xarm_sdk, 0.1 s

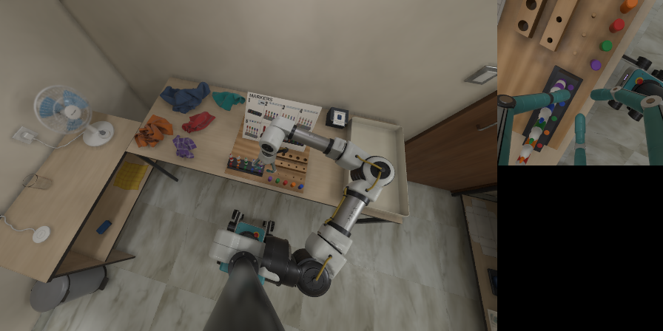R 436 25 167, 1 0 -100, -100 0 -1, 33, tips 0 -23 200, 20 12 199, -20 11 199. Base. Camera 114 12 999, 34 11 -93, 29 -96 0
arm.set_servo_cartesian([436.3, 25.2, 166.7, -179.5, 0.3, -90.3])
arm.set_gripper_position(160)
arm.move_thumb(0.0, -22.7, 199.5)
arm.move_index(20.0, 11.6, 199.2)
arm.move_middle(-19.8, 11.5, 199.5)
base.move(0.0, 0.0, 0.0)

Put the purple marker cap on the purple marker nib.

arm.set_servo_cartesian([427.7, -13.7, 119.8, -180.0, 0.2, -91.3])
arm.move_thumb(0.0, -21.9, 199.5)
arm.move_index(19.5, 10.9, 199.2)
arm.move_middle(-19.3, 10.9, 199.7)
base.move(0.0, 0.1, 0.0)
